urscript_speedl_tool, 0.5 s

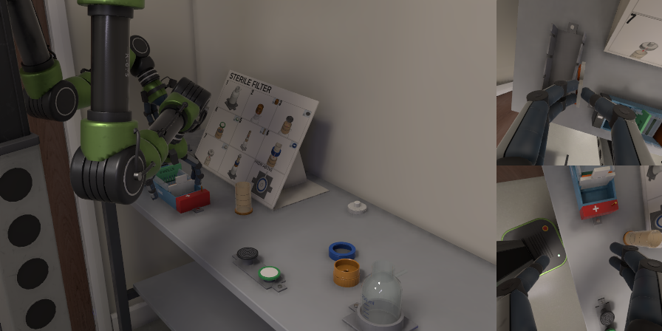R -192 611 1317, 4 95 32, 89 -18 43, 90, tips 0 -54 145, 12 53 147, -12 53 147. L -281 607 1727, 5 98 20, 70 11 -71, 1, tips 0 10 145, 12 -8 147, -12 -9 146. Base. Camera 1532, -1 39 92, 100 3 0

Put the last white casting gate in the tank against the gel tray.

speedl(in_tool([0.000, 0.000, 0.000, 0.00, 0.00, 0.00]), a=5) # right
rq_move(72) # right
set_thumb([0.000, 0.000, 0.000]) # right
set_index([0.000, 0.000, 0.000]) # right
set_middle([0.000, 0.000, 0.000]) # right
speedl(in_tool([-0.024, 0.048, -0.016, 0.25, 0.43, 1.41]), a=5) # left
rq_move(255) # left
set_thumb([0.000, 0.000, 0.000]) # left
set_index([0.000, 0.000, 0.000]) # left
set_middle([0.000, 0.000, 0.000]) # left
set_base([0.000, 0.000, 0.000])
